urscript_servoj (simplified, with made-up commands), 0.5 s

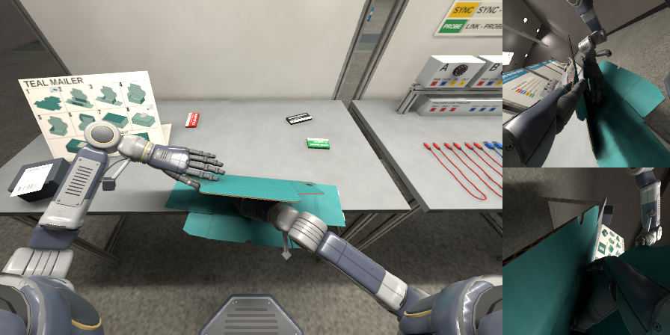R joints 70 31 -115 119 12 -38 -47, 437 -2 874, 84 5 -55, -2 100 6, 96, tips 13 -10 122, 20 100 126, 4 107 125, -13 107 122, -28 104 102. L joints 59 56 -61 90 105 -90 -82, 456 176 956, 24 -33 -91, 24 93 -28, 29, tips 55 -104 74, 26 -143 97, 4 -153 102, -18 -144 97, -40 -122 87. Torso joints 541. Base. Head 0 49. Camera 109 1 1400, 66 0 -75, 0 -100 0
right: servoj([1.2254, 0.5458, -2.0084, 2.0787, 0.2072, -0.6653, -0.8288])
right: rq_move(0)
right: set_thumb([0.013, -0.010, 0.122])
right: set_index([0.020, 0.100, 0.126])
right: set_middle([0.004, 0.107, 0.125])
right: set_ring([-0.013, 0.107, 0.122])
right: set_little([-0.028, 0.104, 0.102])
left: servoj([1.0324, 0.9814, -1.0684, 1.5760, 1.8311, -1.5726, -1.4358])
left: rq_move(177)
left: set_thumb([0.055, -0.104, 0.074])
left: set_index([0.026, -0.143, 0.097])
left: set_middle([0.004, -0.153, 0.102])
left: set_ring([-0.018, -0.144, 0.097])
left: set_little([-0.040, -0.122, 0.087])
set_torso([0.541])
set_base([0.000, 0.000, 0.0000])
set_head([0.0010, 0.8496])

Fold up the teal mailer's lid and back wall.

right: servoj([1.2151, 0.5463, -1.9971, 2.0655, 0.2134, -0.6784, -0.8310])
right: rq_move(33)
right: set_thumb([0.020, -0.008, 0.123])
right: set_index([0.024, 0.092, 0.128])
right: set_middle([0.004, 0.106, 0.125])
left: servoj([0.9015, 1.0462, -1.0147, 1.3836, 1.9119, -1.5654, -1.6008])
left: rq_move(179)
left: set_thumb([0.054, -0.104, 0.074])
left: set_index([0.029, -0.142, 0.098])
left: set_little([-0.040, -0.124, 0.083])
set_torso([0.540])
set_head([-0.0007, 0.8495])
